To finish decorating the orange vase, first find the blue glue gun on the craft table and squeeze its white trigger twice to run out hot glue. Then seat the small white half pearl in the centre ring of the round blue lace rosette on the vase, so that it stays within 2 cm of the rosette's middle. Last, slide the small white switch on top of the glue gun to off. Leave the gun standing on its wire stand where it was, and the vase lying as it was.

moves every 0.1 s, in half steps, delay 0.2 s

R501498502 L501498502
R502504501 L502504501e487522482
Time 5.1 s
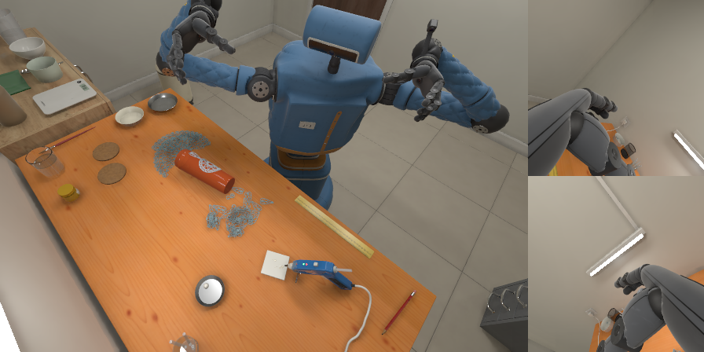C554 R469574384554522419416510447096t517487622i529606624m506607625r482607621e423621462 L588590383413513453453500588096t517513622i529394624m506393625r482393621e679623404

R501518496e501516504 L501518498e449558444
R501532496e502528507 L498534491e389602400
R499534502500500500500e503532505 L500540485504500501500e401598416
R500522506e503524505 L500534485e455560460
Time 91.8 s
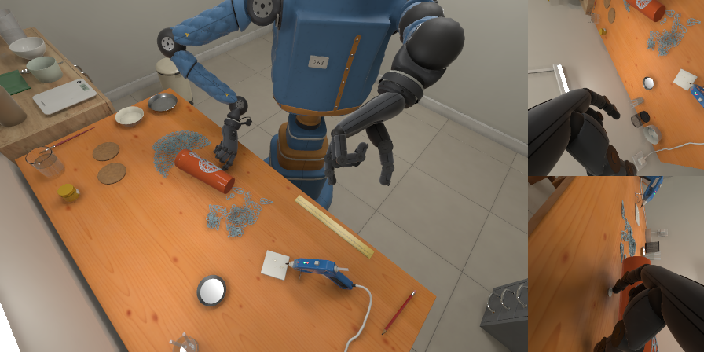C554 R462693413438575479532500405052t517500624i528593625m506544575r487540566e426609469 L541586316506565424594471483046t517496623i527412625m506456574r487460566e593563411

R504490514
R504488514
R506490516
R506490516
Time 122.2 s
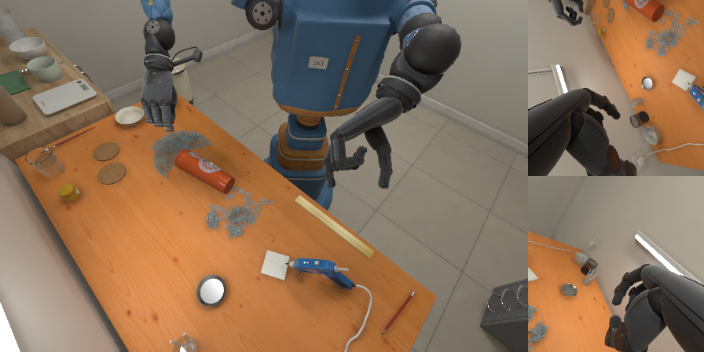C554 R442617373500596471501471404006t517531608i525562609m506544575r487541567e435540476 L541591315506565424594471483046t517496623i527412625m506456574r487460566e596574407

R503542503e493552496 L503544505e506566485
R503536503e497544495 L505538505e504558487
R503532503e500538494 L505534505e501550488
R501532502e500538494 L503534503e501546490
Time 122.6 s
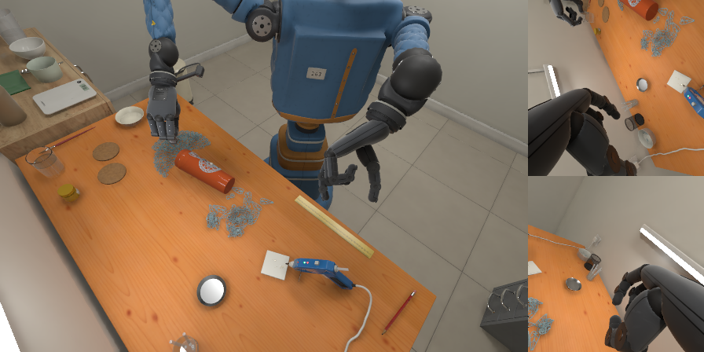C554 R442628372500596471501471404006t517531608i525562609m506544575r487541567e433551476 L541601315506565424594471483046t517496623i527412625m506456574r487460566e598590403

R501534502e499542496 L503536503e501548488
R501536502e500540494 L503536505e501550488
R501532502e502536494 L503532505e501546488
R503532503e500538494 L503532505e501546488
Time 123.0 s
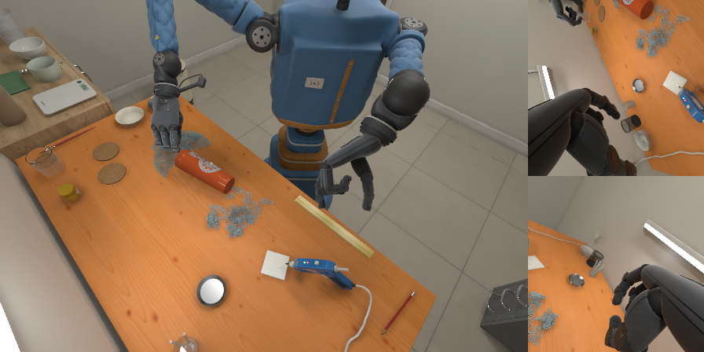C554 R442637372500596471501471404006t517531608i525562609m506544575r487541567e433560476 L541611315506565424594471483046t517496623i527412625m506456574r487460566e599602401

R503532503e500538494 L503534503e499546487
R501532502e502538494 L503532503e499544487
R501532502e501540496 L503534503e502546486
R503536503e499542496 L503536505e502550486
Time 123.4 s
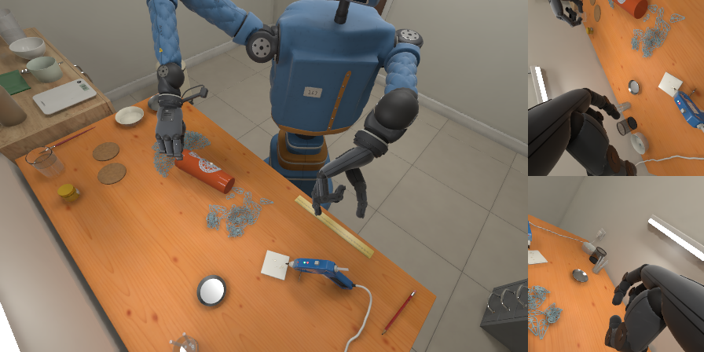C554 R442645372500596471501471404006t517531608i525562609m506544575r487541567e433568477 L541619315506565424594471483046t517496623i527412625m506456574r487460566e600614398

R503534503e501540496 L503532505e502548486
R501528504e505536497 L503528505e502544484
R501520504e513524498 L503520505e501538484
R503510505e509514496 L502508507e501522490
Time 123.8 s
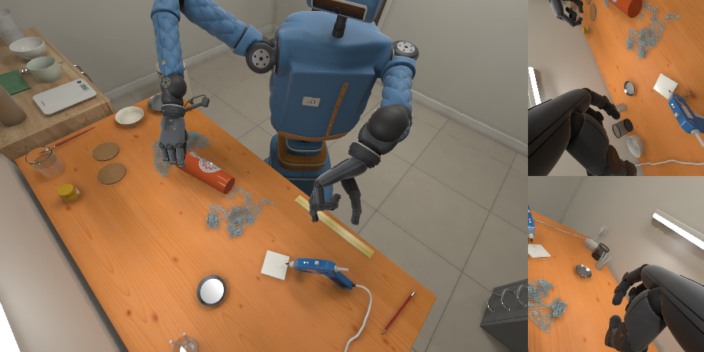C554 R442652372500596471501471404006t517531608i525562609m506544575r487541567e433576477 L541626315506565424594471483046t517496623i527412625m506456574r487460566e601625394

R503500505e501506496
Re495502495
hold
L502502501
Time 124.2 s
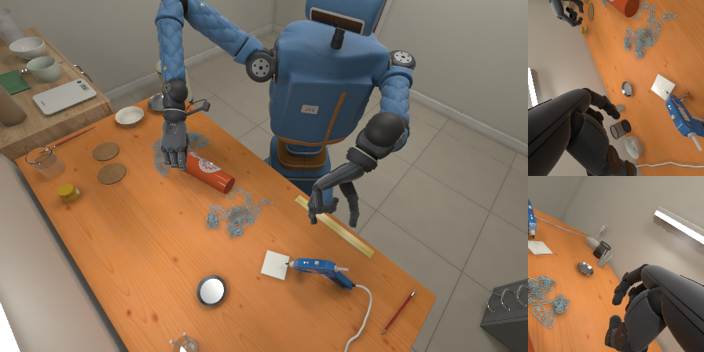C554 R442654373500596471501471404006t517531608i525562609m506544575r487541567e435578478 L541627316506565424594471483046t517496623i527412625m506456574r487460566e602628393

hold
L503508503
L504530501498502501500e514522496
L505552497e526534495
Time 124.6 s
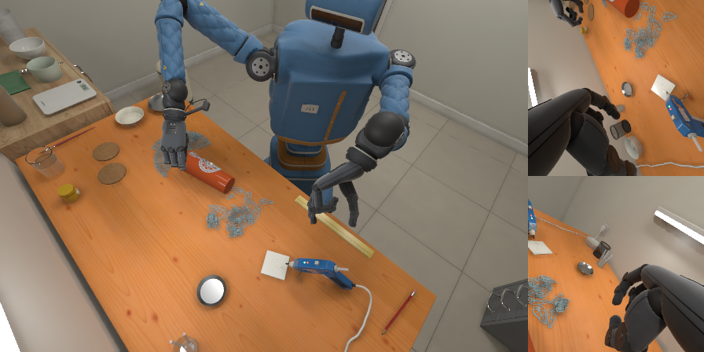C554 R442654373500596471501471404006t517531608i525562609m506544575r487541567e435578478 L541628316506565424594471483046t517496623i527412625m506456574r487460566e602629393

L505568495498502501500e533536495
L503574497e535536495
L503576497498502501500e534532497
L505572497499504502500e532528499
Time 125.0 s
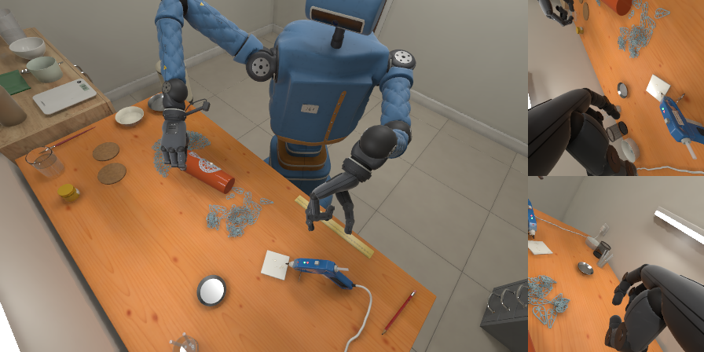C554 R442654373500596471501471404006t517531608i525562609m506544575r487541567e435578478 L541642315505564423594471482046t517496623i527412625m506456574r487460566e609637392

L505560497499504502500e525520501
L502546499499502502500e516514501
L502520501
hold
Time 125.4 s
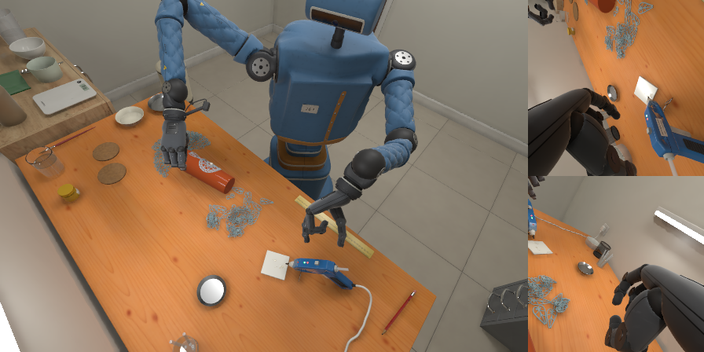C554 R442654373500596471501471404006t517531608i525562609m506544575r487541567e435578478 L542656313503563422594472481046t517496623i527412625m506456574r487460566e615642392

hold
L503496503
L504498501
L506512487e499490498
L510530474500502500500e499480496
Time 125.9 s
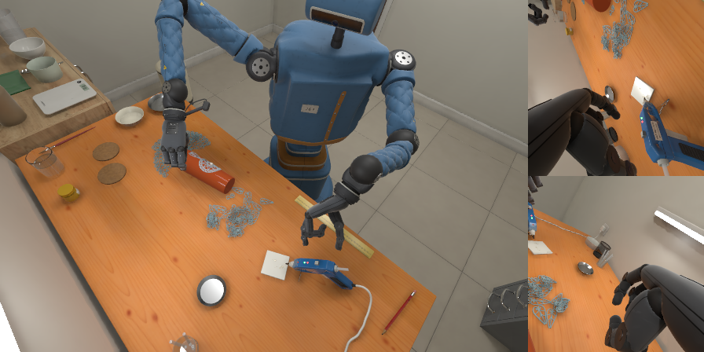C554 R442654373500596471501471404006t517531608i525562609m506544575r487541567e435578478 L542657314503563422594472480046t517496623i527412625m506456574r487460566e615642392

L514536466e497480497
L513534470e490486499
L510528480500500500500e490490499
L510520486e492494500
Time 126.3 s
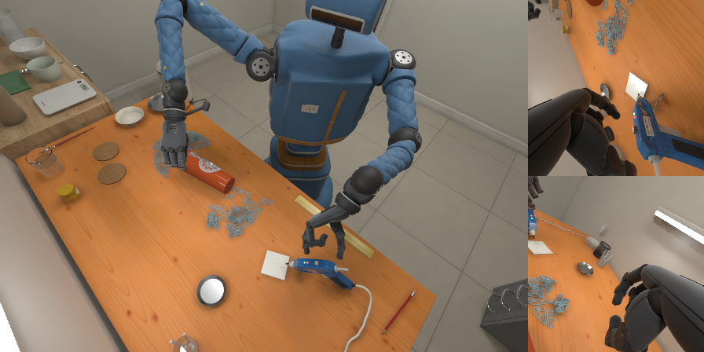C554 R442654373500596471501471404006t517531608i525562609m506544575r487541567e435578478 L543664307502563423594472480046t517496623i527412625m506456574r487460566e615639391

L509512492e494496500
L505504497e496494501
L504498501
hold
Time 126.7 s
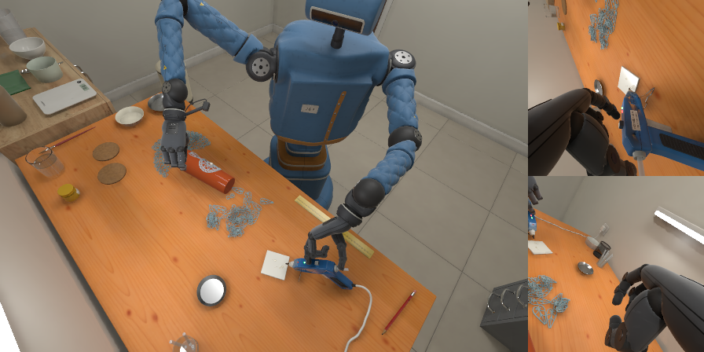C554 R442654373500596471501471404006t517531608i525562609m506544575r487541567e435578478 L545669304502563423594472480046t517496623i527412625m506456574r487460566e615637391

L503498505
hold
Lt500497500i500503500
Lt500491500i499508500
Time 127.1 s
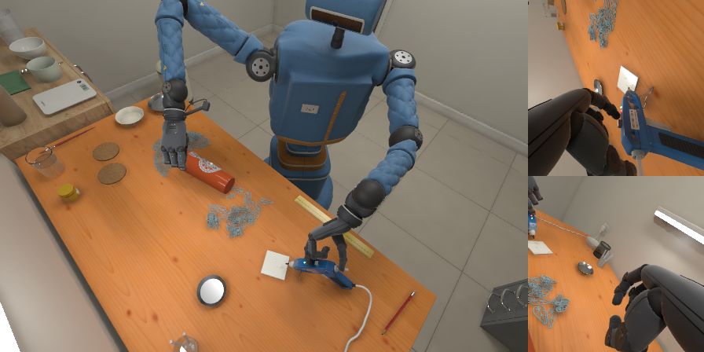C554 R442654373500596471501471404006t517531608i525562609m506544575r487541567e435578478 L545669304502563423594472480046t517496623i527412625m506456574r487460566e615637391

Lt500487500i499513500
Lt500488500i499512500e496492499
Lt500491500i499511500
Lt500504500i500501500
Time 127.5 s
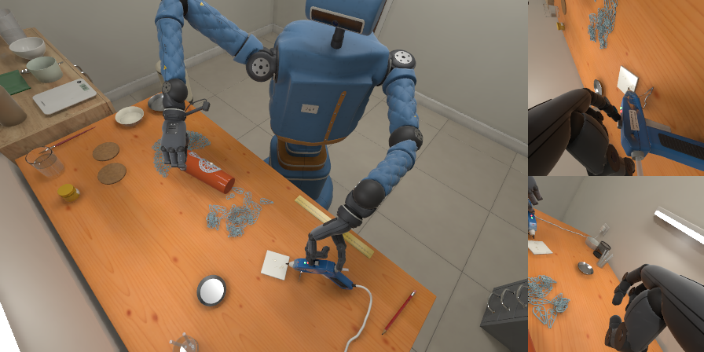C554 R442654373500596471501471404006t517531608i525562609m506544575r487541567e435578478 L545669304502563423594472480030t517486623i526422625m506456574r487460566e616637391

Lt501500500i500504499
L503498503t501494500i500508499m500500497r500500497
Lt500490499i499511498
Lm500500497r500500497
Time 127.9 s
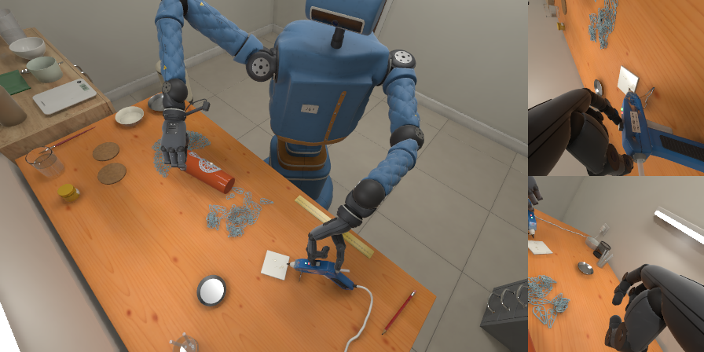C554 R442654373500596471501471404006t517531608i525562609m506544575r487541567e435578478 L545669304502563423594472480031t517487623i526424625m506456574r487460566e616636391

Lt500487499i499512498m500500497r500500497
L503498503i499511498m500500497r500500497e496490499
Lt501487498i499510498m500500497r500500497e498486499
L504500501t501487498i499510498m500500497r500500497
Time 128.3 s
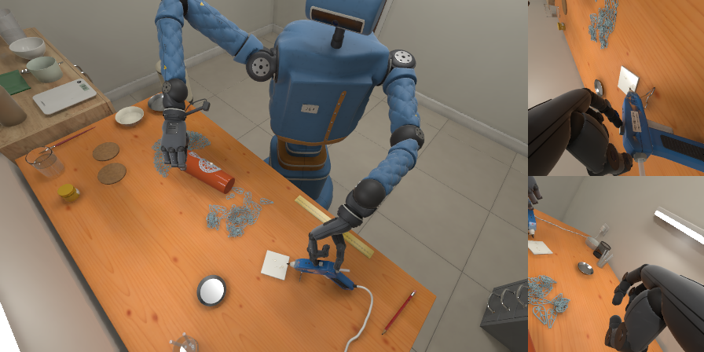C554 R442654373500596471501471404006t517531608i525562609m506544575r487541567e435578478 L545668304502563423594472480023t516483624i526431624m506456570r487460562e616636391

Lt502487498m500500497
Lm500500497r500499498
hold
L505502504t504489499m500499498r500499499
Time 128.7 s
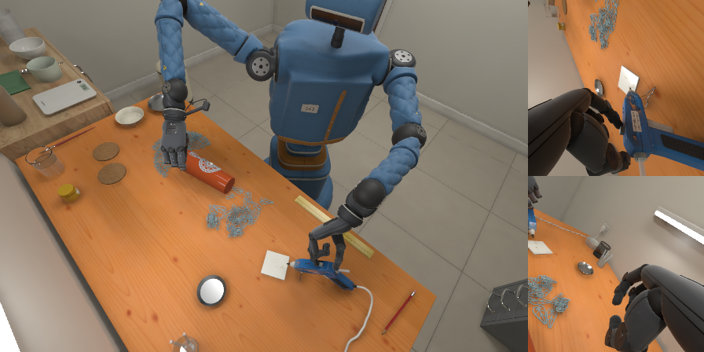C554 R442654373500596471501471404006t517531608i525562609m506544575r487541567e435578478 L545668304502563422594472480021t515481623i525432624m506456565r487459558e616634390

L506504502
L508504500t503488499i499511498r500499499e501494498
L510504501t503489499i499510498m500500499e505492497
L513506499t503491499i499508498r500499499e504494499
L511504499e501496502
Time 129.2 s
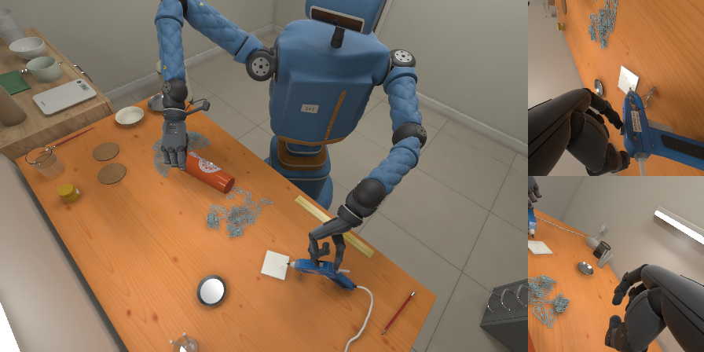C554 R442654373500596471501471404006t517531608i525562609m506544575r487541567e435578478 L546668304502563422594471480016t514478623i525435624m506455564r487458557e617633390

L510504501t504496500i500503500m500500501r500500501
L510504501t504497500i500501500m500500503r500501502
Lt504498500m500501504r500501503
Lt503499500i500501500m500501505r500501504
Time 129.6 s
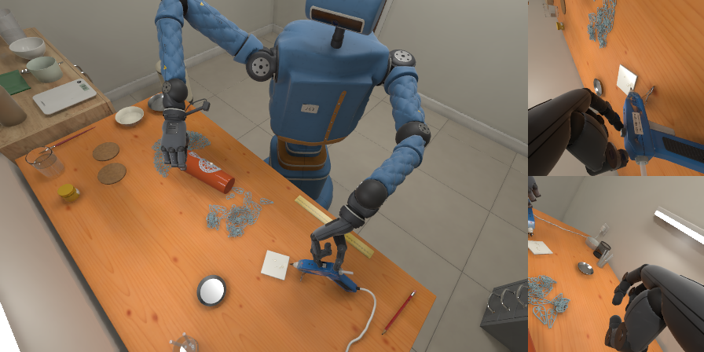C554 R442654373500596471501471404006t517531608i525562609m506544575r487541567e435578478 L547668303502563422594471480016t513478623i525435624m506455564r486458557e618632390

L508504502i500501500m500501504r500501504
Lt503499500i500499500m500500504r500501503
Lt504500500r500500502
L505500504t503502500i500496500m500500502r500500502
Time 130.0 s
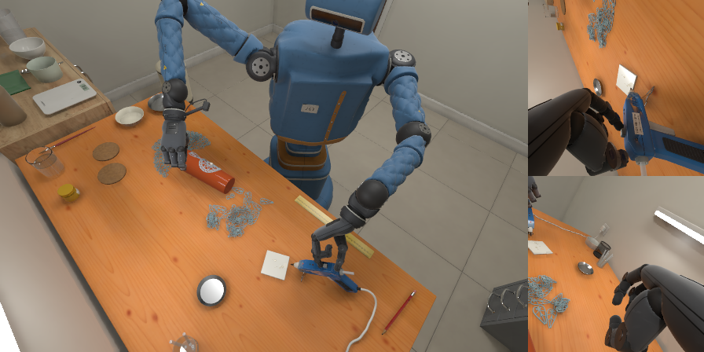C554 R442654373500596471501471404006t517531608i525562609m506544575r487541567e435578478 L547668303502563422594471480016t513478623i525435625m506457569r487459562e619632390

L505496505t503508501i501488501m500500503r500500503
L507490506t503513501i501483501m500500503r500501503
L504486507t502512500i501486500m500500503
L497482510t502510500
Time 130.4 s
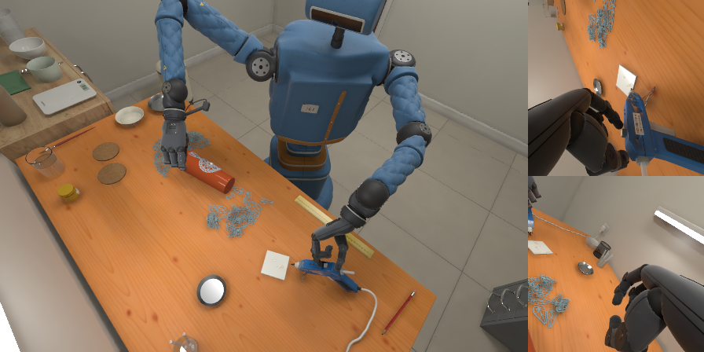C554 R442654373500596471501471404006t517531608i525562609m506544575r487541567e435578478 L547668304503563423594471480029t516485624i526423626m506456574r487460565e619632390

L492480512t501504500r500500501
L492474521t500501500
L491466531t500499500
L495444540
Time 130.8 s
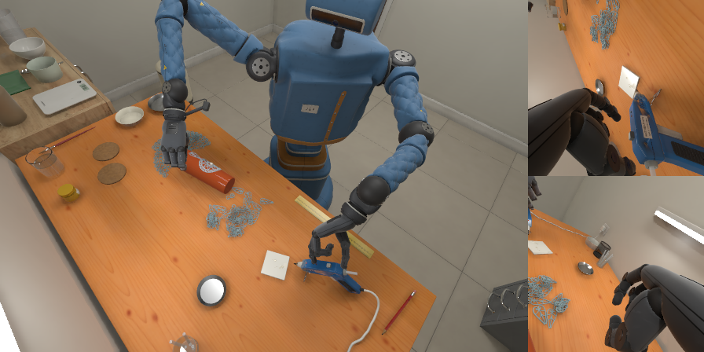C554 R442654373500596471501471404006t517531608i525562609m506544575r487541567e435578478 L546665305502563423594472480041t517494624i527416625m506457575r487460567e621631389

L497420547t500499500
L498408551e520450497
L500410552
L498410549
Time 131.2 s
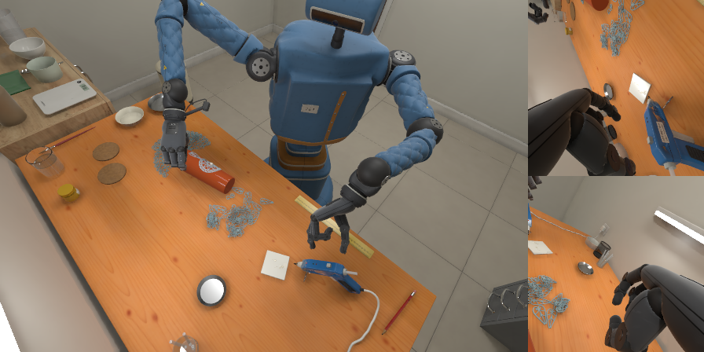C554 R442654373500596471501471404006t517531608i525562609m506544575r487541567e435578478 L544649315502563422594472480040t517492624i527416625m506456575r487460567e626623389

L499414548
L499444533
L501478513
hold
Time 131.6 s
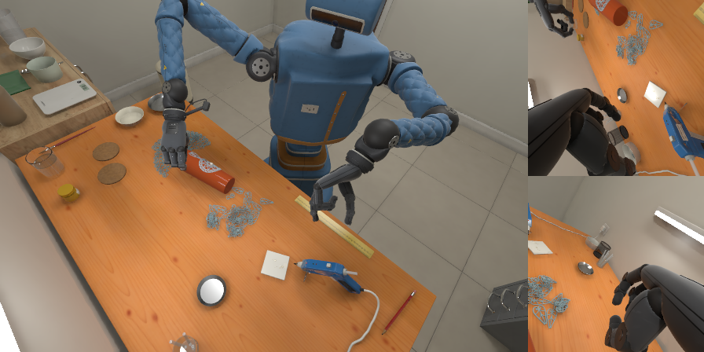C554 R442654373500596471501471404006t517531608i525562609m506544575r487541567e435578478 L544632325502563422594472480040t517492624i527416625m506456575r487460567e629614389

hold
hold
hold
hold
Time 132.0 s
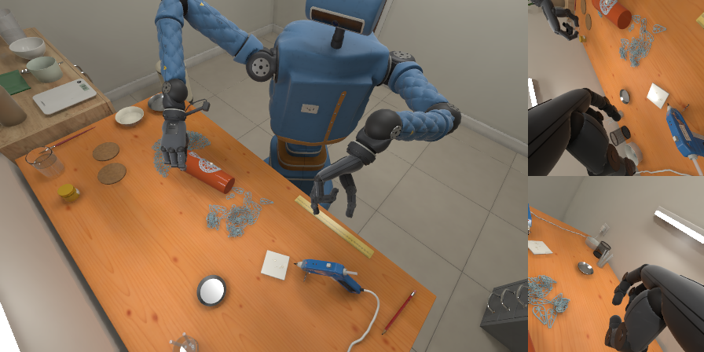C554 R442654373500596471501471404006t517531608i525562609m506544575r487541567e435578478 L544632324502563423594472480040t517492624i527416625m506456575r487460567e628614389

hold
hold
hold
hold
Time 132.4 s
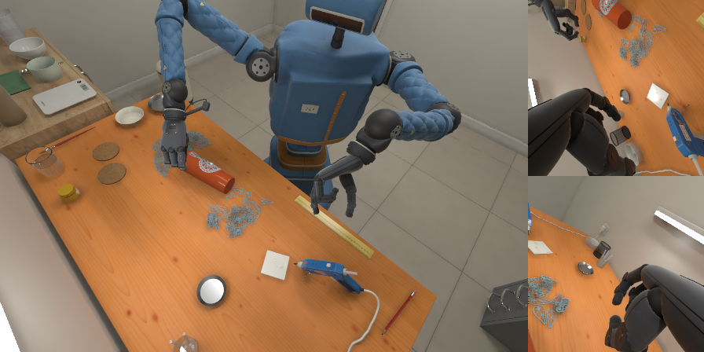C554 R442654373500596471501471404006t517531608i525562609m506544575r487541567e435578478 L544632324502563423594472480040t517492624i527416625m506456575r487460567e628614389

hold
hold
hold
hold
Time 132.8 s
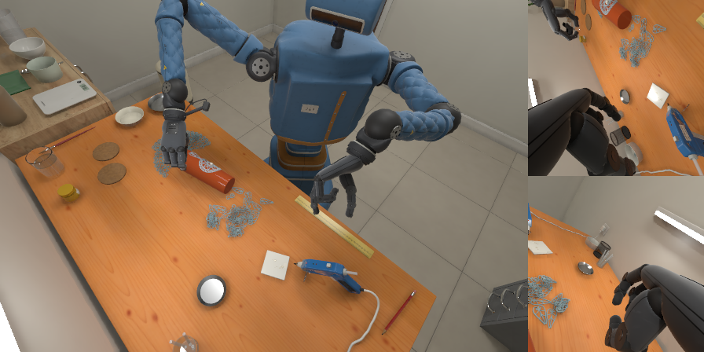C554 R442654373500596471501471404006t517531608i525562609m506544575r487541567e435578478 L544632324502563423594472480040t517492624i527416625m506456575r487460567e628614389

done
